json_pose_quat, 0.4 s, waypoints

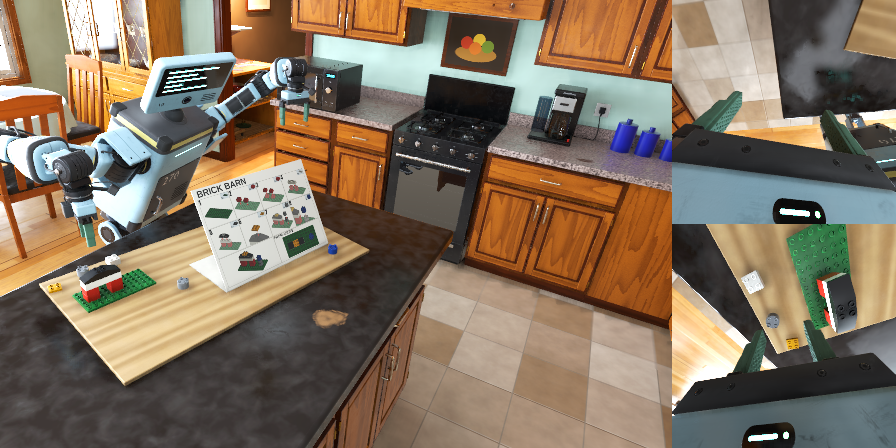R 250 -599 144, 1 0 -100, 85 -53 0, 54. L 470 302 293, 0 0 -100, -47 -88 0, 110. Base. Camera 1223 -1454 831, -26 85 -47, 94 33 7
{"right": {"position": [0.250, -0.599, 0.144], "rotation": [0.000, -0.873, -0.487, -0.003], "gripper": 0.054}, "left": {"position": [0.470, 0.302, 0.293], "rotation": [0.002, 0.970, -0.242, -0.001], "gripper": 0.110}, "base": [0.000, 0.000, 0.000]}

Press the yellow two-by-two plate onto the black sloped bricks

{"right": {"position": [0.197, -0.689, 0.073], "rotation": [0.000, -0.888, -0.461, -0.001]}, "left": {"position": [0.471, 0.302, 0.293]}}
